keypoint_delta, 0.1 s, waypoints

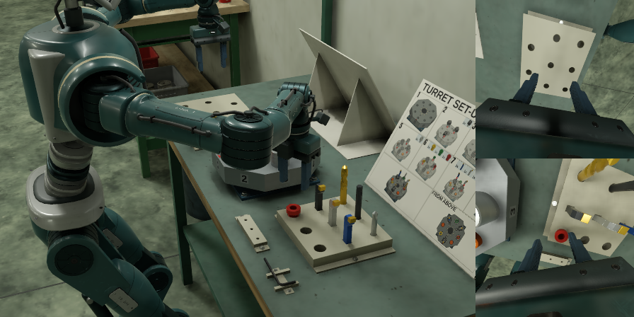R 103 692 1170, 0 100 1, 76 0 -65, 50. L -102 586 1692, 0 100 0, -95 0 -33, 61. Base. Camera 798, -2 47 88, 100 4 0

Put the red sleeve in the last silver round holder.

R497555476499501499499501499 L500500500500500500500499500 B500500500
